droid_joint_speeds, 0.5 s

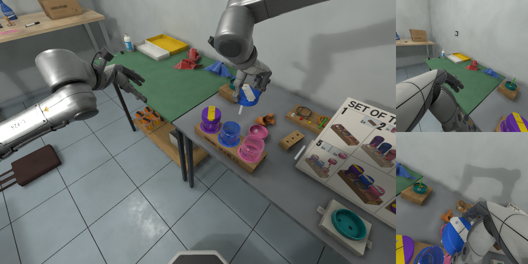R joints 117 48 -110 98 -90 88 -53, 602 -165 264, 0 0 -100, 48 -88 0, 77, tips 11 5 134, 25 98 135, 7 98 135, -11 47 60. L joints 39 61 -32 134 41 -73 104, 623 190 272, 23 -61 -76, -94 -35 0, 85, tips 10 0 134, 26 -101 136, 7 -101 136, -11 -43 71. Torso joints 730. Base. Camera 134 1 606, 66 0 -75, 0 -100 0

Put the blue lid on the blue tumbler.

[0.00, -0.01, 0.00, 0.01, -0.01, -0.01, 0.00, 0.40, -0.002, 0.001, 0.000, 0.000, 0.000, 0.000, 0.000, 0.000, 0.000, 0.000, 0.000, 0.000, -0.04, -0.09, -0.04, 0.06, -0.18, -0.06, 0.12, 0.18, 0.000, 0.000, 0.000, 0.000, 0.000, 0.000, 0.000, 0.000, 0.000, 0.000, 0.000, 0.000, 0.000, 0.000, 0.000, -0.002]
